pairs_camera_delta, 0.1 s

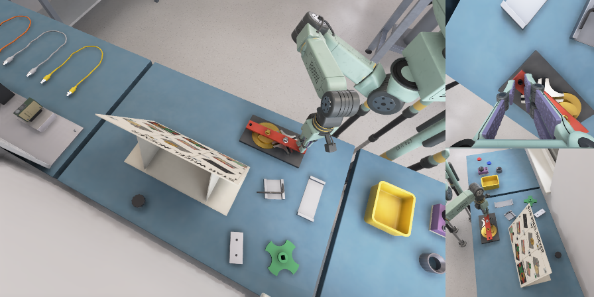R 292 -15 793, -2 40 92, -96 25 -13, 17. Base. Camera 776, 2 -40 -92

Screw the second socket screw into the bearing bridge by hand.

position x=-2 y=+1 z=+0 rotation rx=+0.4 ry=-8.7 rz=-19.6 | base forward=+0 left=+0 turn_left=+0.0
